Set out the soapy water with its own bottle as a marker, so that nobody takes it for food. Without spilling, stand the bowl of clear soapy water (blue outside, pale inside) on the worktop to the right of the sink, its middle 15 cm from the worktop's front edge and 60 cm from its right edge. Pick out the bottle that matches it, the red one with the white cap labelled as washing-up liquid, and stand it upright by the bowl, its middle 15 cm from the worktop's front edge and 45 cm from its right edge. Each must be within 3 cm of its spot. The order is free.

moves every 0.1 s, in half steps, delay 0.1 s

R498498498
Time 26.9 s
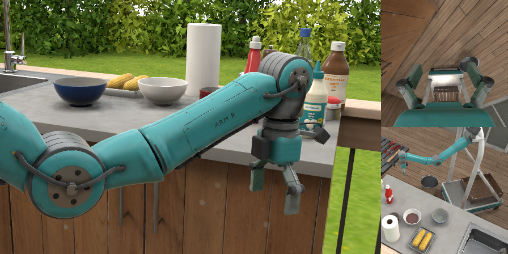C516 R541590449500600500544500410096

R498494500502498498500
R500488502504496496500
R500482502506496496500
R500472504508494494500
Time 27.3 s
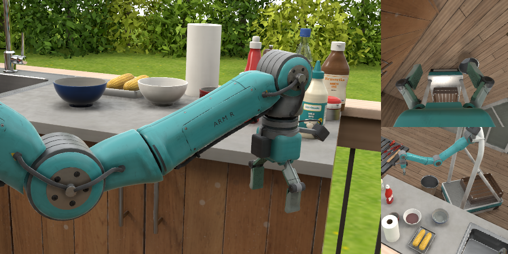C516 R541588449502600503546502411096

R500464508510492492500
R500456514512492492500
R498450518514490492500
R498446522514488490500
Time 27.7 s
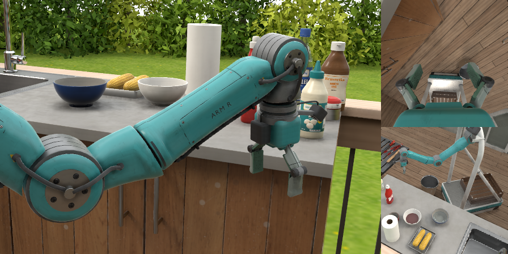C516 R542581452507599510551505414096

R500444530516488488500
R498440538518486488500
R496440544518486486500
R497442550518486486500
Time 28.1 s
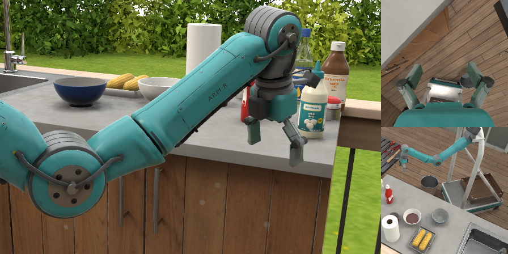C516 R542567461516595525561511422096

R495444558520484486500
R495446566520484486500
R495450572520484486500
R493454578522484484500
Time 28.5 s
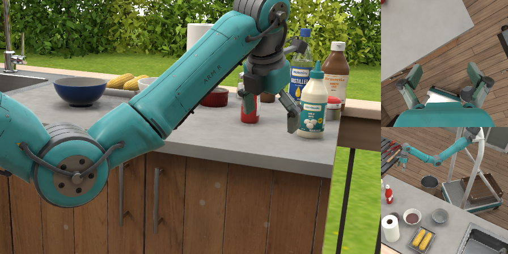C516 R541555475522589541572514432096

R493458582522484484500
R493462584522484484500
R491468586524484484500
R493474586522484484500
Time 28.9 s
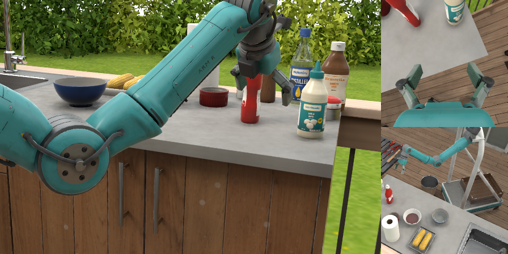C516 R540548492526579556580514442096

R493480584522484484500
R493484582522484484500
R493488578522484484500
R497490574522484484500
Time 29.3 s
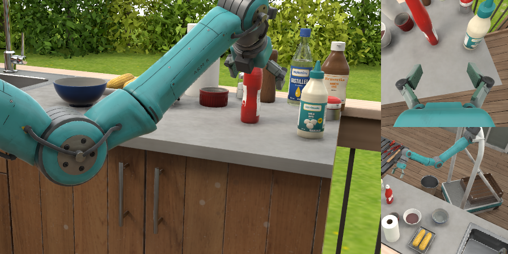C516 R539544514526564572589512457096

R499496568520486486500
R499498562518486486500
R501500554518488486500
R500502546518488488500
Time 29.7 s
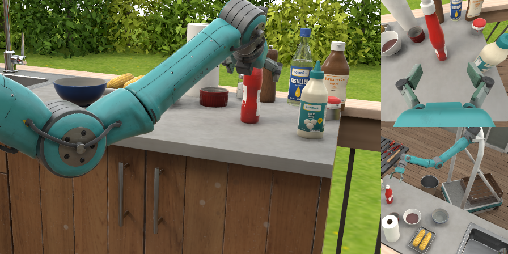C516 R539544527524553582594508467096

R500504540516488490500
R500506534514490490500
R500504528514492490500
R502504520512492492500
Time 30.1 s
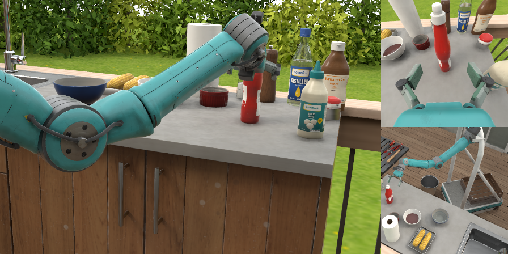C516 R539545537520540589597503477096

R502502514508492494500
R500500508508494494500
hold
hold
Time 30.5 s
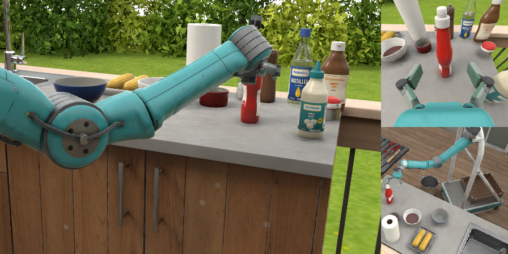C516 R540546539518535592598500481096

R498498498
hold
hold
R496496498
hold
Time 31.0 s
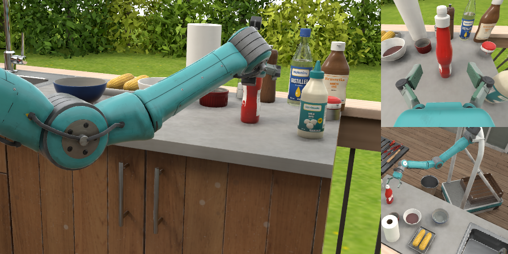C516 R540546539518534592598500481096

hold
hold
R500498504
R502500510
R502504520
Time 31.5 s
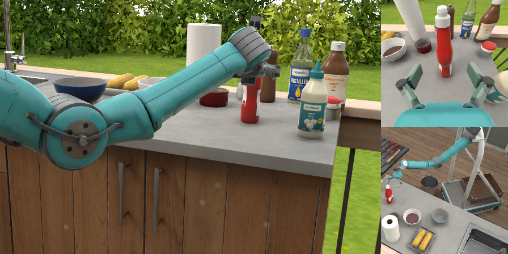C516 R540546540518534592598500481096

R504508528
R504510534
R504512538500500498479
R504510542
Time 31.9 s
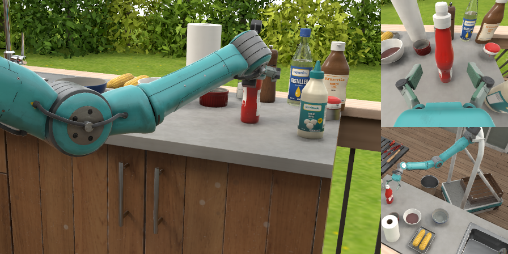C516 R541549546518534592598500481096

R504510540
R504510534
R504508528
R502504520
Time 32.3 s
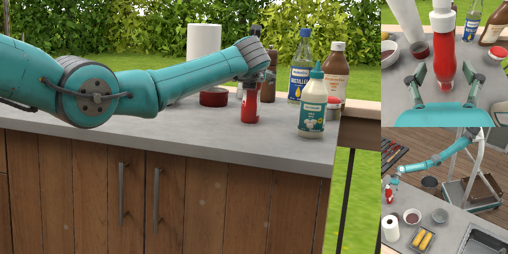C516 R542552556518534592598500481075

R502502512
R500500504
hold
hold
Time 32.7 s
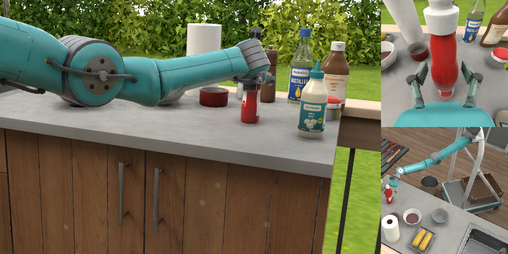C516 R543553559518534592598500481075

R498496498500502500460
R498496498500500500460
R498496496502500500460
hold
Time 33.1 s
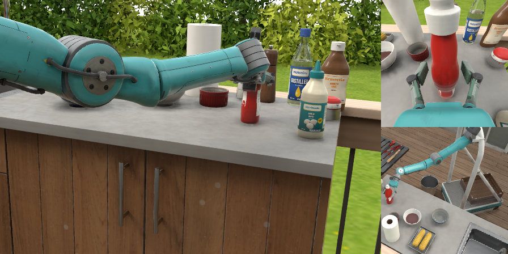C516 R543553559518534592598500481070

R498498498500500500471
hold
hold
hold
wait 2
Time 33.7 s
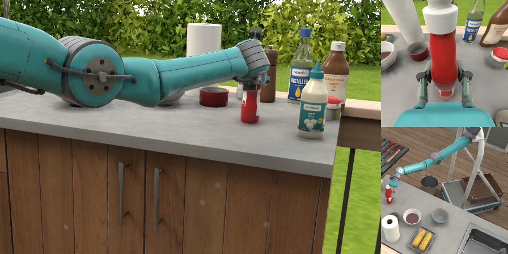C516 R543553559518534592598500481049

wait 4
R498494498
hold
hold
R498492498
R498490498
R496484496
R494480496
R490478496
R486474494502502500500
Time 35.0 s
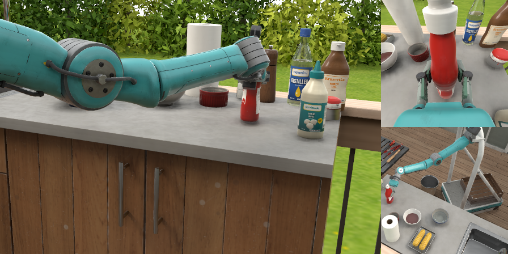C516 R543552559518534592598500481049

R482474492
R476476492500502500500
R468474492
R460476492502502498500
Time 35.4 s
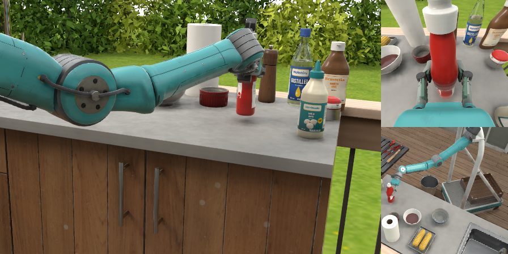C516 R538547557520534592598500479049

R452478493
R446480493500502500500
R440482489500502500500
R434484489502502500500
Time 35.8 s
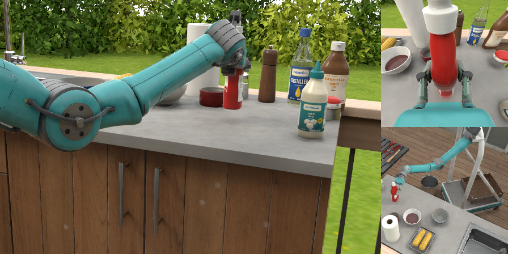C516 R529543556521534591597499478049

R430488489
R428492489502502500500
R426494489
R426498491500502500500
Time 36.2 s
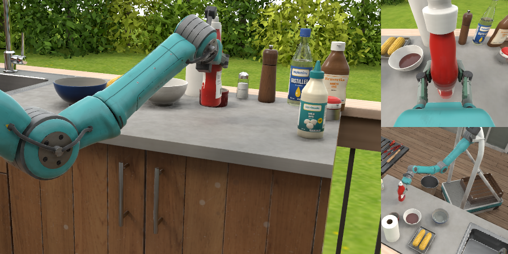C516 R512542553523534591597500475049

R428502491
R432504491500502500500
R438506491
R444508491502502500500
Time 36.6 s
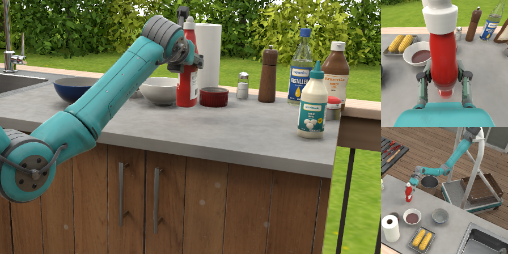C516 R498543552525534591596500474049

R450510491
R458510490
R466510492500500500500
R474512494500502500500
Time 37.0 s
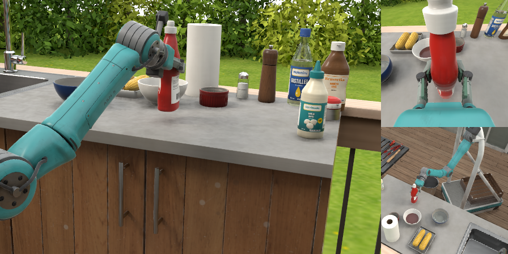C516 R487546550526534591596500473049

R482510496
R486510496
R490506496
R494504496500502498500
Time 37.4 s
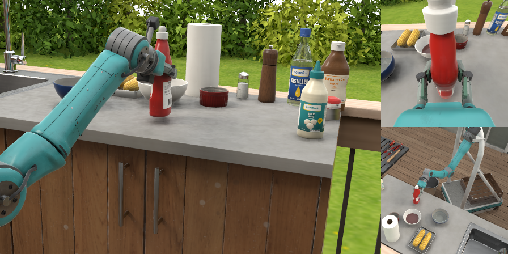C516 R483550549527534590596500472049

R496502498
R496500498
hold
hold
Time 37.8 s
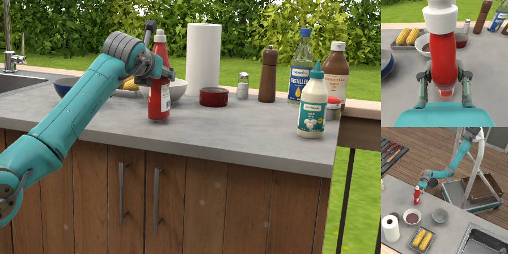C516 R482551549528534590596499471049

hold
hold
hold
R500496496
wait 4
R498498498
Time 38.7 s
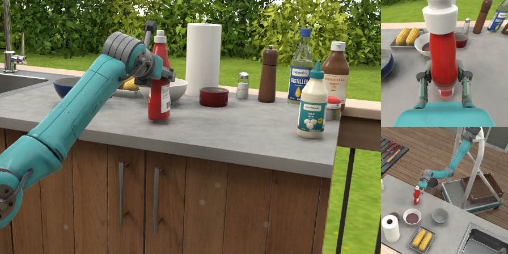C516 R482551549528534590596499471049

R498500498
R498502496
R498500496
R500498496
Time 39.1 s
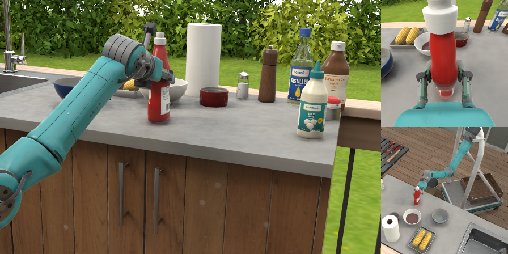C516 R482553549528534590596499471049

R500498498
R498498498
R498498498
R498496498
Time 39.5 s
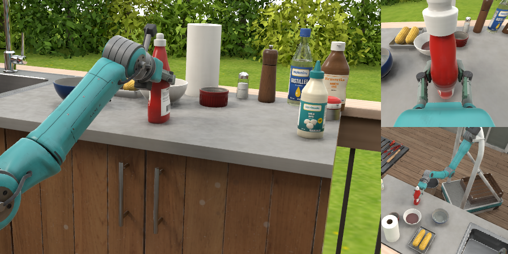C516 R482553549528534590596499471048

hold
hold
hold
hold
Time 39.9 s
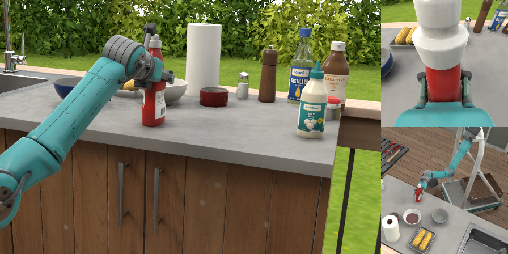C516 R482553549528534590596499471046

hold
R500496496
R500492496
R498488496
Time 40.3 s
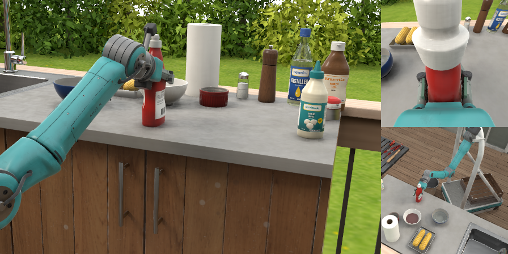C516 R482552549528534590596499471046

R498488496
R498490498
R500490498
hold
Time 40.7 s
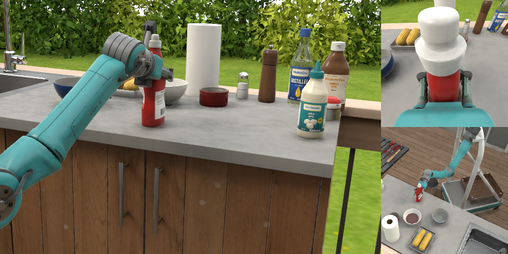C516 R482551549528534590596499471046

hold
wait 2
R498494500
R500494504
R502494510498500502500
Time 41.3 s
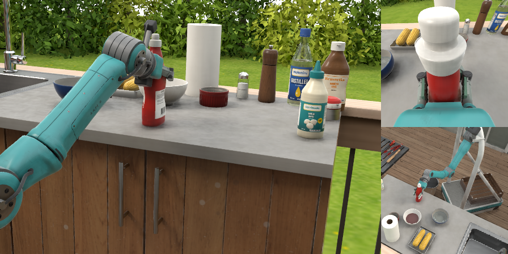C516 R483551549528533590596499471046

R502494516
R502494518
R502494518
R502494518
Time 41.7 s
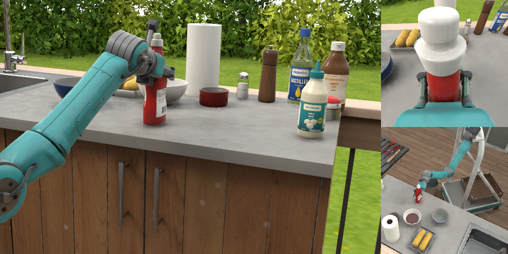C516 R483551553527534590596500471046

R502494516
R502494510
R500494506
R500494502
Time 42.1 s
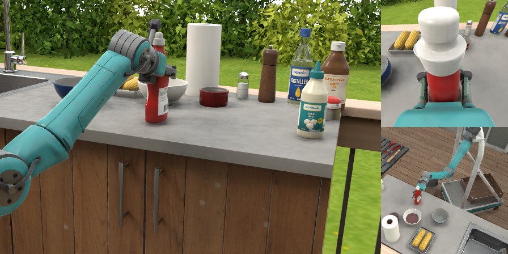C516 R484551557527534590596500471046

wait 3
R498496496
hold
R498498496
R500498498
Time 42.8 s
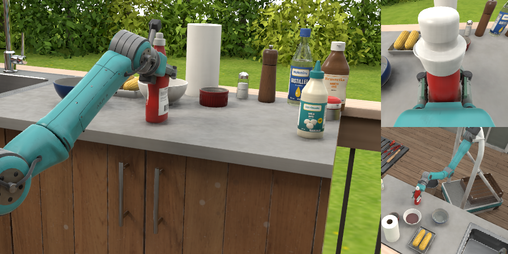C516 R484551558527534590596500471046

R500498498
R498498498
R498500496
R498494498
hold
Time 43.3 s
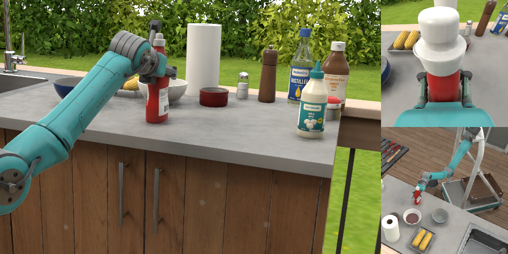C516 R484551558528534590596500471046

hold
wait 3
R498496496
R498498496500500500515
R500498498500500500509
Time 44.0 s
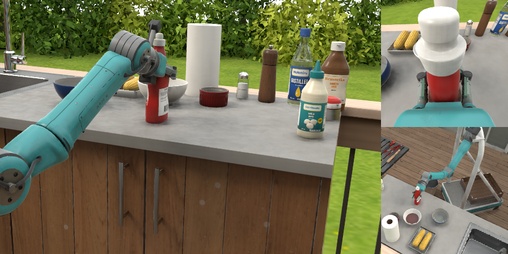C516 R484551558528534590596500471046

R500498498
hold
R498498496500500500517
R498496494
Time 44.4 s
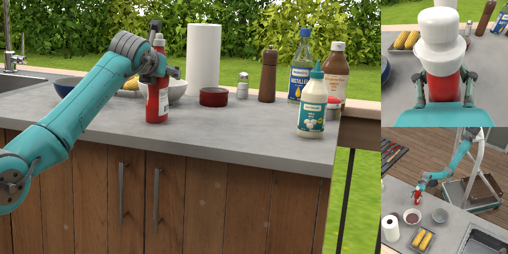C516 R484551558528534590596500471062

R496496492500500500532
R496496488
R496496486
hold
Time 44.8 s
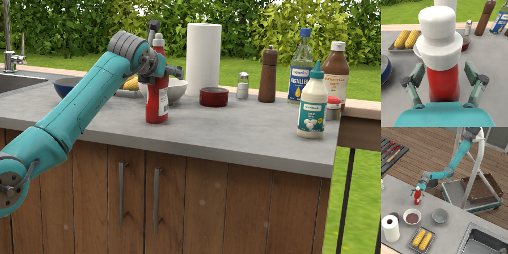C516 R484551556528534590596500471091

hold
hold
R496496486
R492496474
R488496462
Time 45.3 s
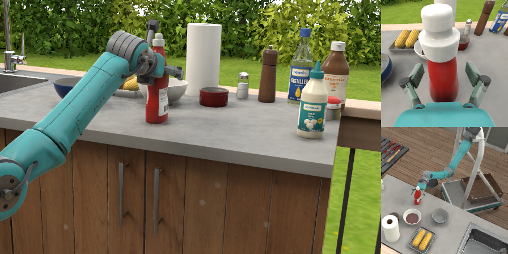C516 R483551553528534590596500471091

R486496454
R483494448
R481494446
R481496446
